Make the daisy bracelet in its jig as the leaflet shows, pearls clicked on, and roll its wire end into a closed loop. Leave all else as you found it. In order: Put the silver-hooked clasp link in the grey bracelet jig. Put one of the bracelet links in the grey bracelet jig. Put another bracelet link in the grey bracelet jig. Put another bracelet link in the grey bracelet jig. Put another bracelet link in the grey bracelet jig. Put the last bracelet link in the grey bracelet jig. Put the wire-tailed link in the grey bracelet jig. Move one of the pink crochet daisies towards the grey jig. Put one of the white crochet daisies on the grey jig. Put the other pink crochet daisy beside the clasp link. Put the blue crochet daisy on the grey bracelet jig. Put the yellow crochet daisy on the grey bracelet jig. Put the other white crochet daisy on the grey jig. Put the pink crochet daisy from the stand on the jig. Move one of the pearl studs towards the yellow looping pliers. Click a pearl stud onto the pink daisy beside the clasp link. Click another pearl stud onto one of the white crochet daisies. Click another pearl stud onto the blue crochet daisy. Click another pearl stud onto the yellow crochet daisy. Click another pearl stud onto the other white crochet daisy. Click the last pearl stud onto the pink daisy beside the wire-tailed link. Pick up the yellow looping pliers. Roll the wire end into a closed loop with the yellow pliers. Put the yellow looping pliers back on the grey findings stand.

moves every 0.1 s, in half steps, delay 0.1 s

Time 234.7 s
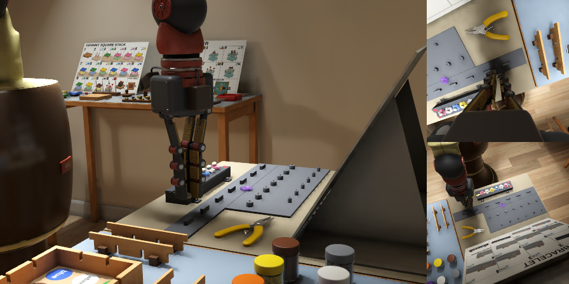C513 R483558445500600499430499429008e431407482

R486488605499484502500
R486500592502484501500
R488508565502488501500
R494502538
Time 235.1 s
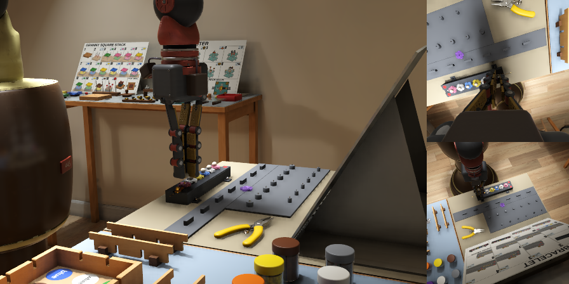C513 R481557465499600499438498422008e429401493

R496502518502498501500
R498504506
R498504499
hold
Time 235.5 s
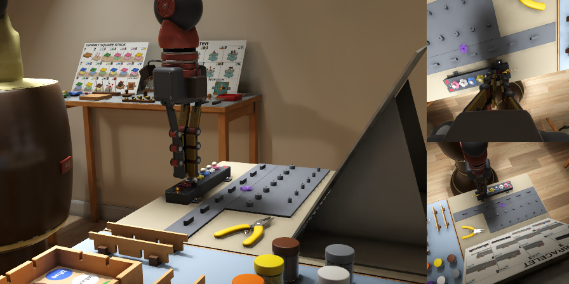C513 R480558468499600499439499421008e430401495

R497498501
hold
hold
hold
R497498501
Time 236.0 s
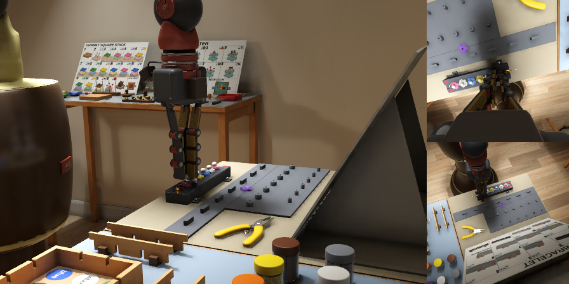C513 R480558468499600499439499421008e430402495

R493498502
R491498503
hold
R497498501
R499500502
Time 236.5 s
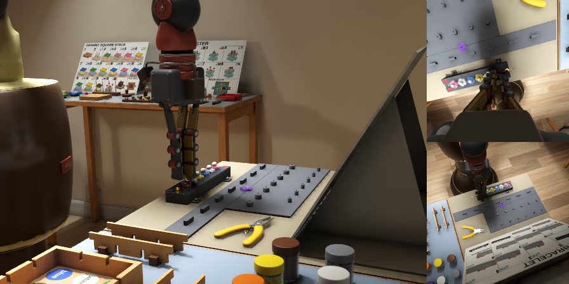C513 R479559468499600499439499421008e430401495

R499502502
R499502502
R498502499
R498502499
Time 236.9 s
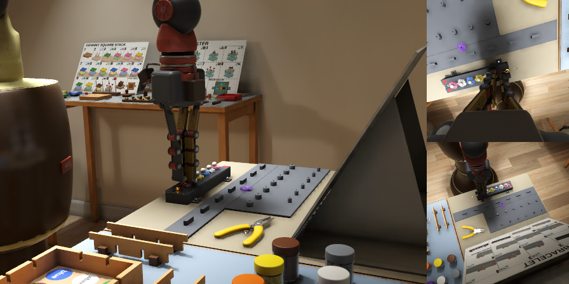C513 R480559468499600499439499421008e430402495

R497502501
R499502502
R499502502
R497502501
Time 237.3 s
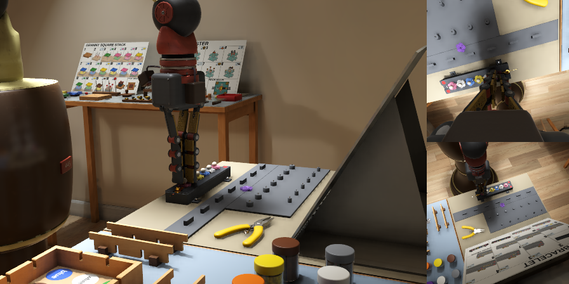C513 R480560468499600499439499421008e431403495

R497502501
R497504501
hold
R497498501
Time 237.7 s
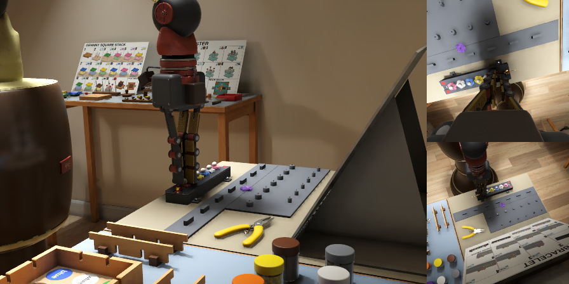C513 R480561468499600499439499421008e431403494

hold
R497498501
hold
hold
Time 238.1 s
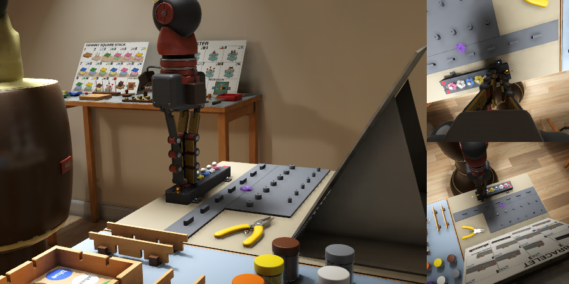C513 R480561468499600499439499421008e431403495

hold
R497498501500500500514
R497498501500500500507
hold
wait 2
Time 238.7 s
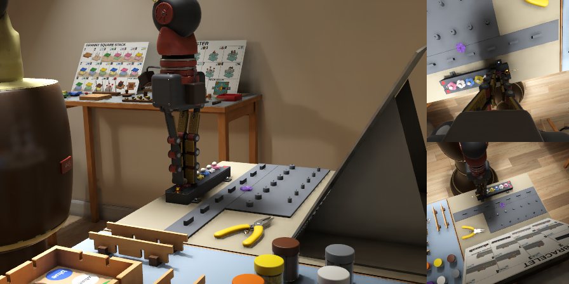C513 R480561468499600499439499421011e431403495

hold
R497496501
R497484501
R498472499500500500540
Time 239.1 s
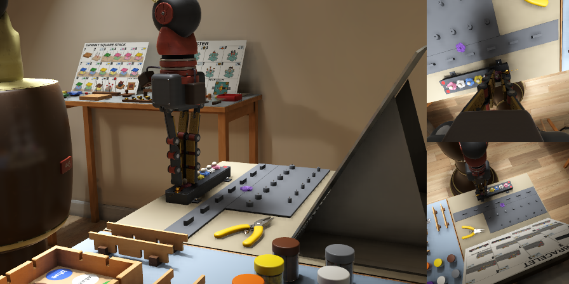C513 R480561468499600499439499421015e431403495

R503472490500508500540
R509482478500522500540
R518488455500542500540
R524492436500560500540
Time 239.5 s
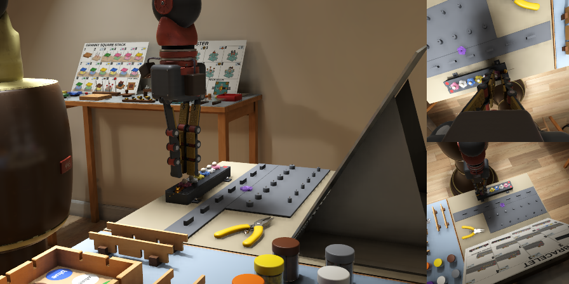C513 R480556466499600499434499425015e429401494

R528494425500568500540
R530496426498570499540
R530494426498570499538
R528496425498570499500
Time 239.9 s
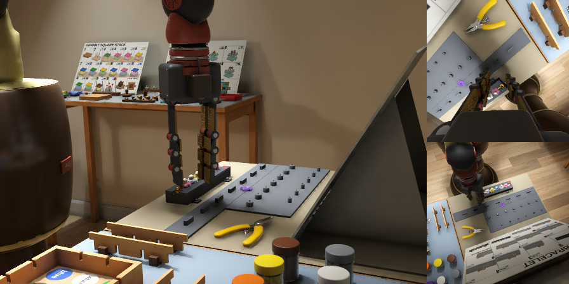C513 R486556452499600500408499462043e432405487

R527496422498570499500
R527496422498570499500
R528496425498570499500
R527500427498570499500
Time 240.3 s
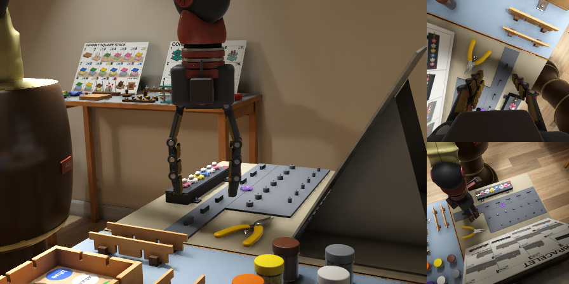C513 R493556436498600501401498512072e434411478

R526518433498566499500
R524536438498560499500
R516532455498544499500
R511514472499528497500
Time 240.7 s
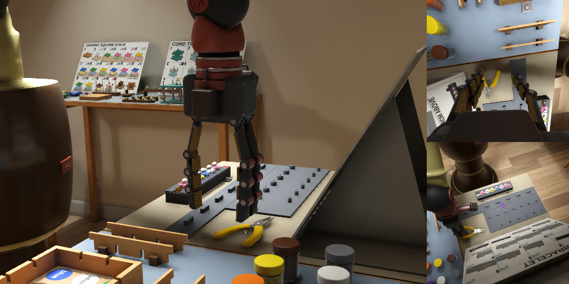C513 R499560421498600502417498556072e438420470

R504502489497514497500
R498506499
R499508504
hold
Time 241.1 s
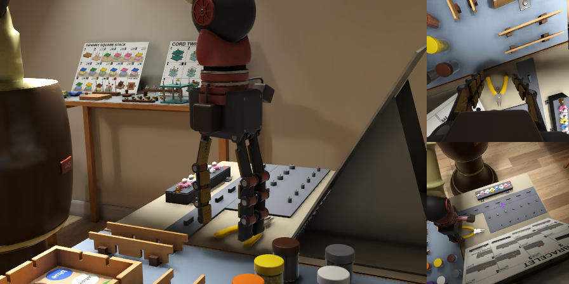C513 R500563417499600501426499567072e439424467

R500500500
hold
hold
hold
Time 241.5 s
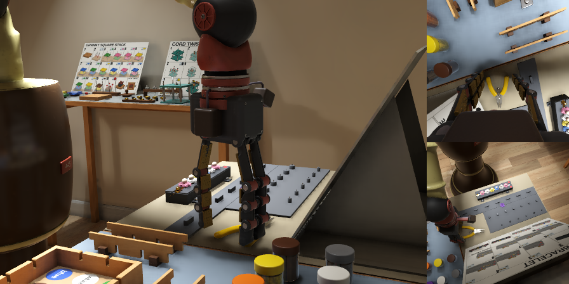C513 R500564416499600501426499567072e439425467

R501500503500498500500
R504506501
R502512501500498500500
R500512500
R497510503
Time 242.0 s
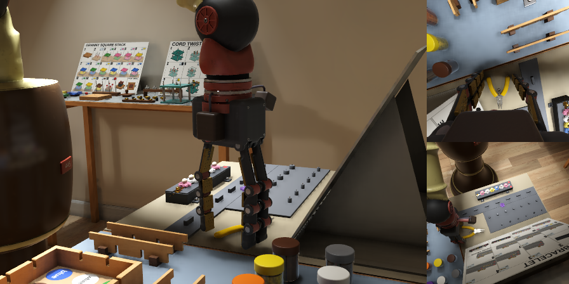C513 R501566416499600501425499566072e440426467

R497504503
hold
hold
R499498502500500500487
hold
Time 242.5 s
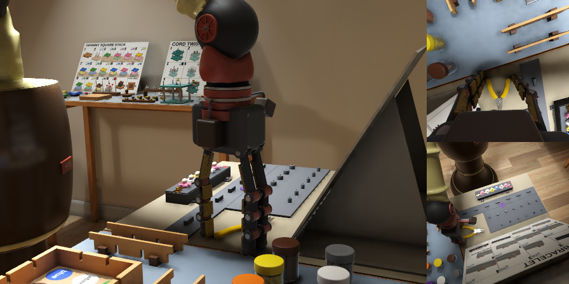C513 R501568416499600501425499566072e441428466

R497496501
R497496501
hold
hold
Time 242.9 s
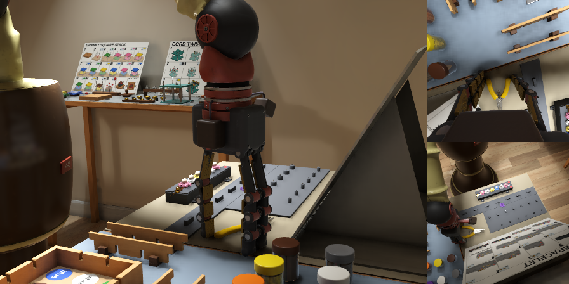C513 R501568416499600501425499566068e441428466

hold
R497498503500500500497
hold
hold
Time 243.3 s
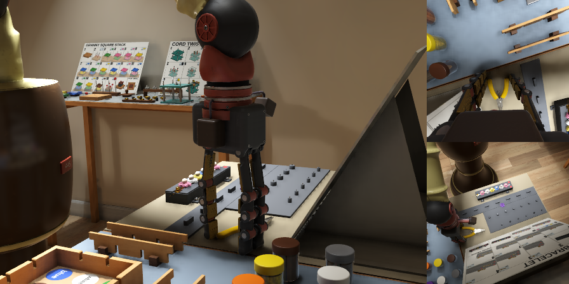C513 R501567416499600500425499566057e441428466

hold
hold
R497498503500500500497
hold
hold
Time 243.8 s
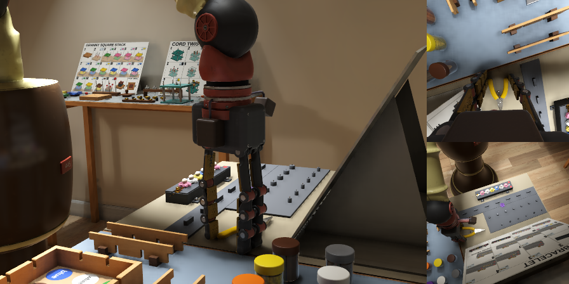C513 R501567416499600500425499566054e441427467

hold
R499496502
R499490502
R499478504
R503462505
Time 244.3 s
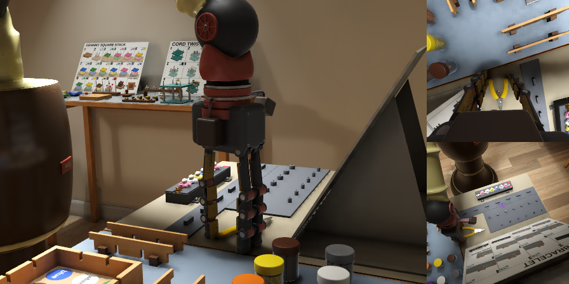C513 R501567416499600500425499566054e441427467

R504454508
R505454510
R507458513
R508458513
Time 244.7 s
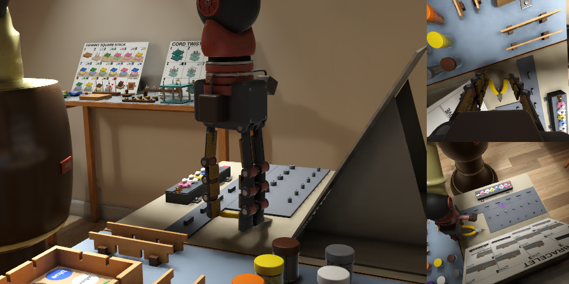C513 R502559418499600500425499566054e439422469

R510460516
R510464520
R514466521
R516466522
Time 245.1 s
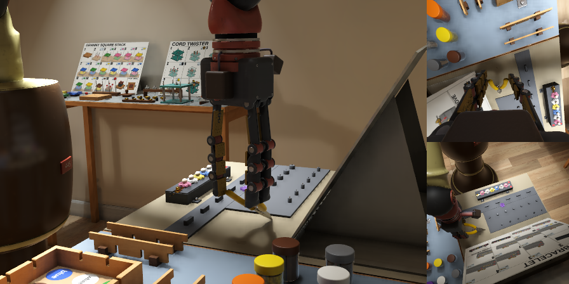C513 R505552421499600500425499566054e439418472

R517470524500500500504
R518470529
R519472531
R521474532
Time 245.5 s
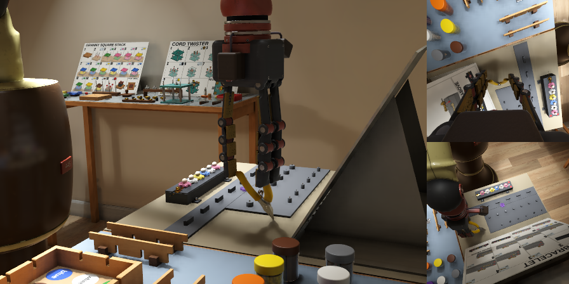C513 R509546426499600500425499566054e439415475

R521480532
R521482532
R520486529
R520488529
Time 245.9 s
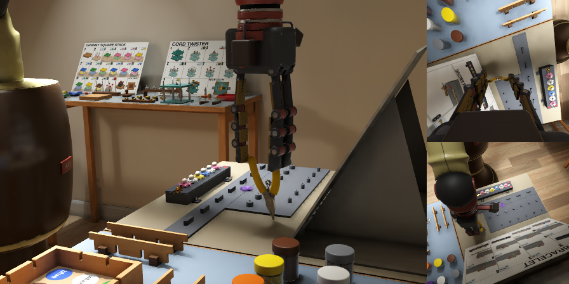C513 R514543432499600500425499566054e441413479

R517492526
R512494521
R509496518
R507496513
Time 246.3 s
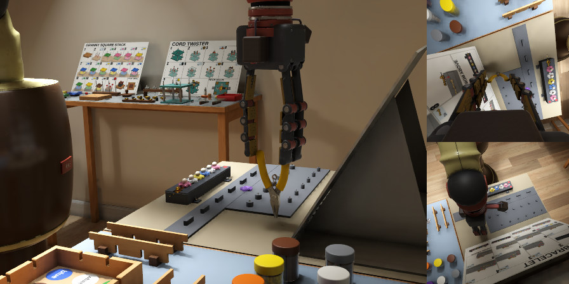C513 R518542436499600500425499566058e442413482

hold
R499498502
R497500501
R497502501
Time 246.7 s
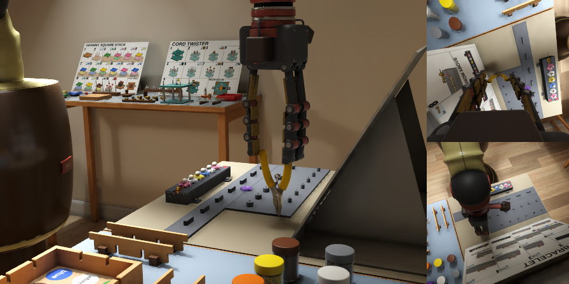C513 R519542437499600500425499566058e443414482

R497502501
R497500501
R497498501
hold
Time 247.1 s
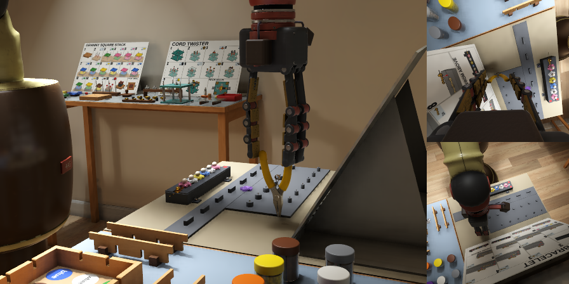C513 R519543437499600500425499566059e443414482

hold
R501496509
R507496513
R508496515
R505496510
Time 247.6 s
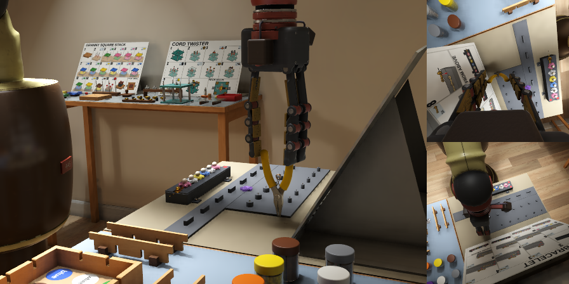C513 R520543438499600500425499566059e444414483

R502490507
R499482504
R497468501
R495460503
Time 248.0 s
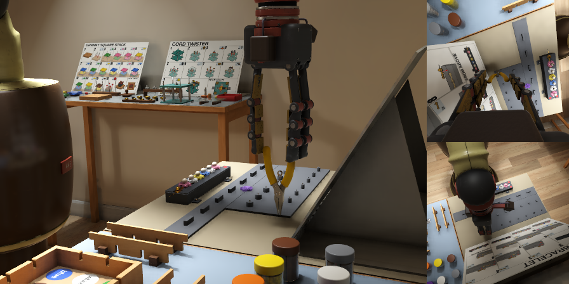C513 R520541439499600500425499566058e444414483

R484464505500498500500
R469476511500496500500
R446480517500492500500
R426480523500490500500
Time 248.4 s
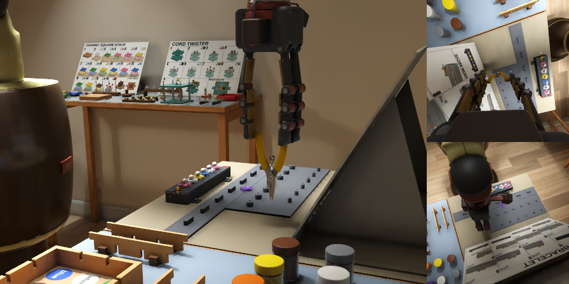C513 R516536441499600500423499564058e440409485

R414484527502488501500
R414492527502488501500
R416498526499488502500
R418500527499488502500
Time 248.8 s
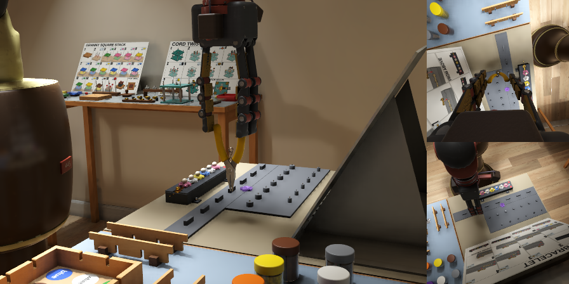C513 R499534446500600501418500557058e430399489

R418498527501488503500
R418498527501488503500
R430498522500490500500
R443500520500492500500
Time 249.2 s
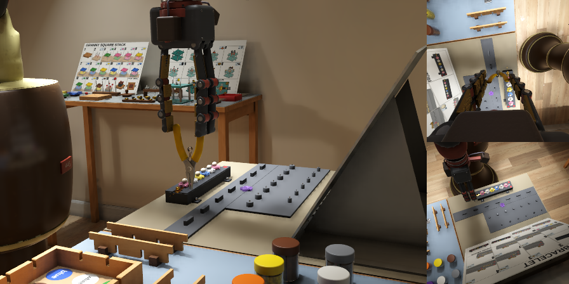C513 R483534451499600500413499550058e421392493

R462500513
R477500507501496503500
R488502505
R493506502
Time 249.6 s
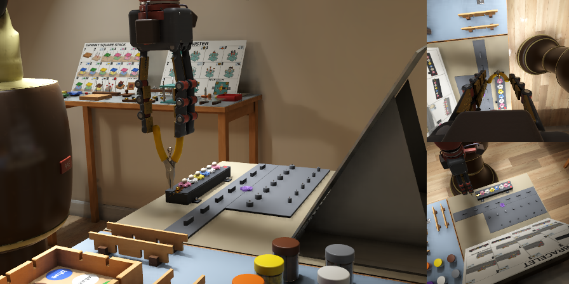C513 R476535454499600501412499547058e416390494

R495508503
R497504503
hold
hold
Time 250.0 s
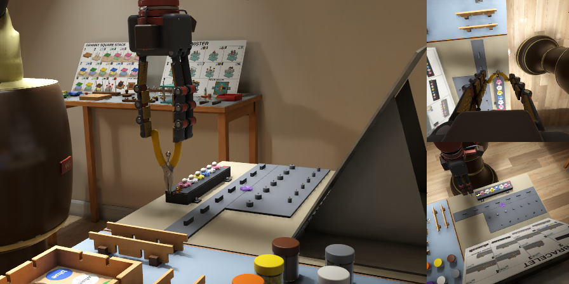C513 R476537454499600501412499547058e417391494

R497496501
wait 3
R499496502
R502498501498498499500
hold
R499502502500498500500
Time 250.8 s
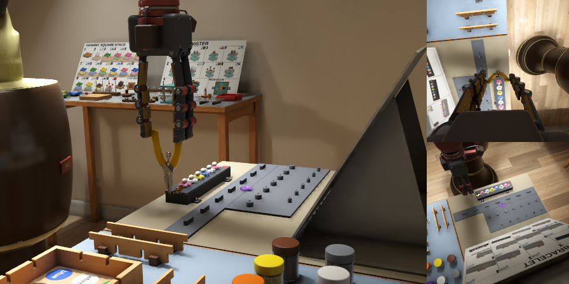C513 R476537454499600501411499546058e417391494

R497502501
R497504501
hold
hold
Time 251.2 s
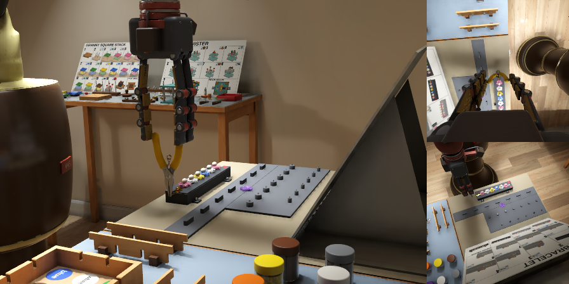C513 R476538453499600501411499546058e417391493

hold
R497496503500502500500
R499496504500504500496
R499496504500504500500
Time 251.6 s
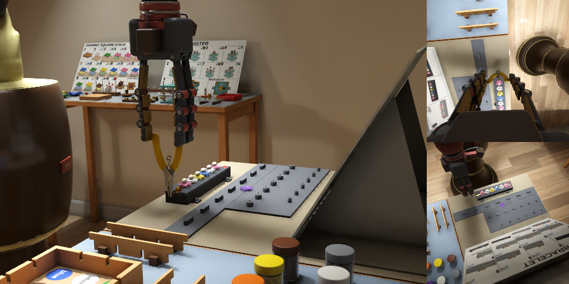C513 R476538454499600501411499546058e418391493

R499496502500502500496
R497496501
hold
hold
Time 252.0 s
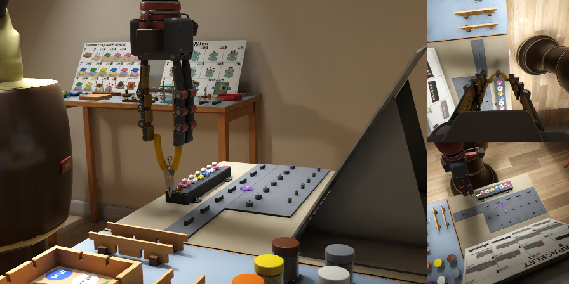C513 R476538454499600501412498548055e418391493

R497496501498496499500
R500496500498476499500
R502496501500450500500
R506498500500424500500
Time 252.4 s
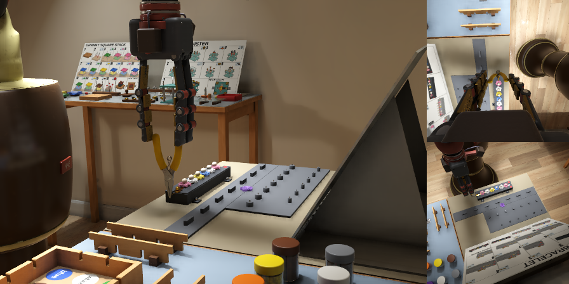C513 R476538454499600500409499542055e418391494

R508498501500410500500
R508498502500414500500
R505496504500422500500
R503496503500426500500
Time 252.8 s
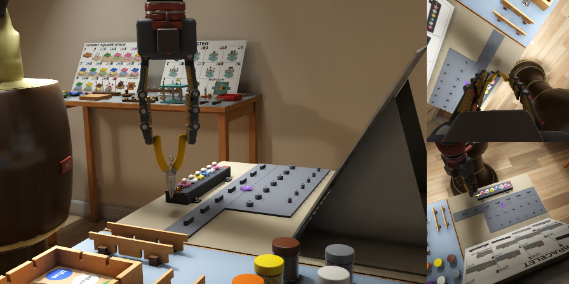C513 R477538453499600500402499479055e419392493

R505496504500428500500
R505496506500428500500
R504496508500428500500
R504496508500428500500
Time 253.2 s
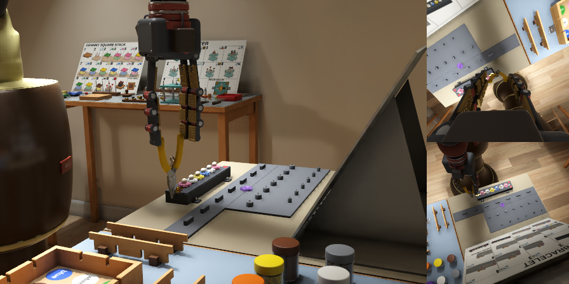C513 R478538453499600499426499433055e420392493

R503496509500428500500
R503496509500428500500
R503496509500428500500
R501496509500428500500
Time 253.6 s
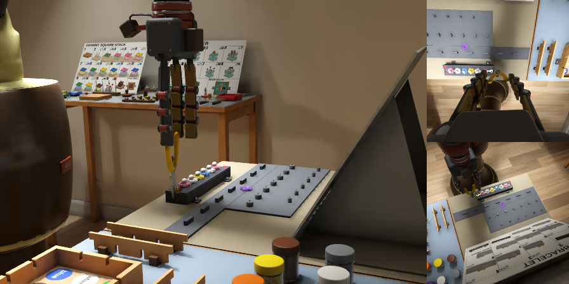C513 R479538454499600499470499405055e420392494

R499496510501428498500
R499496510501428498500
R499496510500428500500
R499496510500428500500
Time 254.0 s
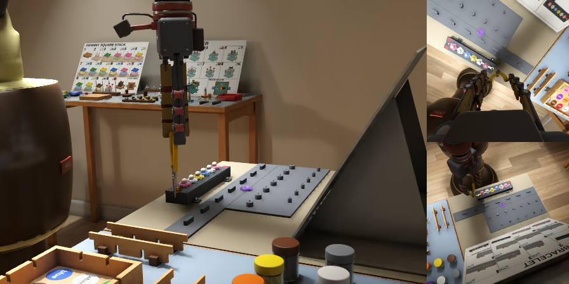C513 R479538455501600499521499402055e420392495

R499496510500428500500
R499498510500428500500
R497498510500428500500
R495498509500428500500
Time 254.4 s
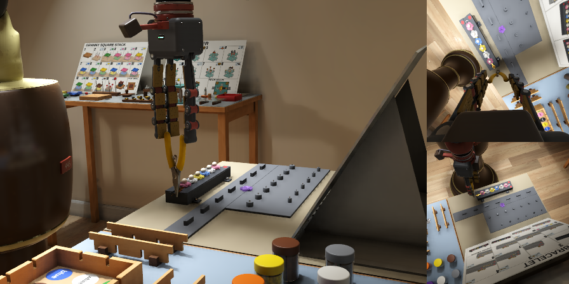C513 R480538456501600499567499426055e420392496

R496496507500432500500
R498496508500444500500
R498496506500460500500
R499496504500490500500
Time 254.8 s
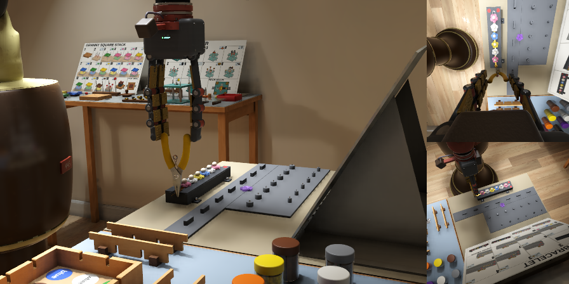C513 R480538457500600500592500462055e420392496

R499496502500516500500
R502496501498518499500
R500496500498508499503
R497496501501502498500
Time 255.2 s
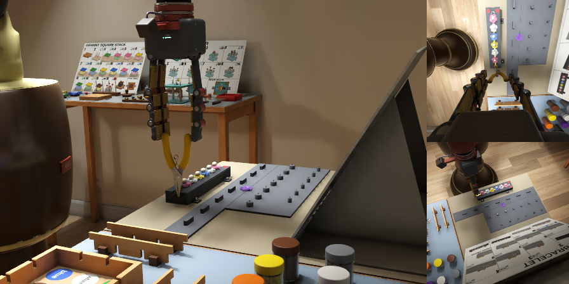C513 R480538457500600499591499458055e420392496

hold
hold
R499496502
hold
